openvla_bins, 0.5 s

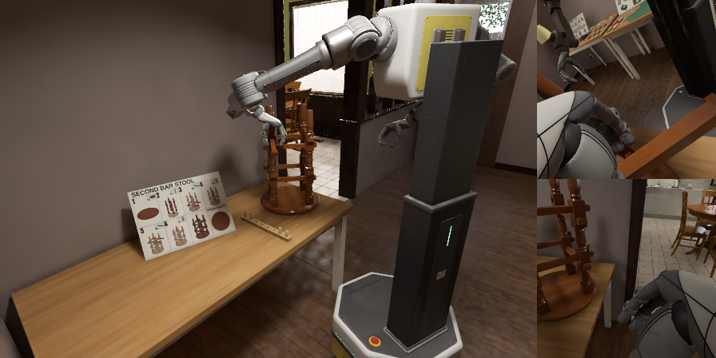R 615 -184 1618, -37 93 6, -59 -29 75, 44, tips 14 21 134, 25 81 136, 6 81 135, -12 81 131. L 25 -167 1447, 6 92 39, -100 7 0, 44, tips 14 -20 134, 25 -80 135, 6 -81 135, -11 -81 131. Base. Camera 1411, -4 -92 -39

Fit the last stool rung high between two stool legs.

128 128 128 128 128 128 108 128 128 128 128 128 128 128 128 128 128 128 128 130 152 81 132 125 129 109 128 128 128 128 128 128 128 128 128 128 128 128 128 128 128
